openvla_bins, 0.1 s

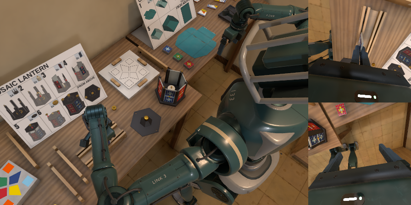R 350 -267 1123, -6 51 86, 74 -56 38, 110. L -203 145 953, -6 51 86, -73 -60 31, 5. Base. Camera 1039, 6 -51 -86

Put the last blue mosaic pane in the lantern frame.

128 128 128 128 128 128 255 129 121 114 127 132 135 1 128 128 128
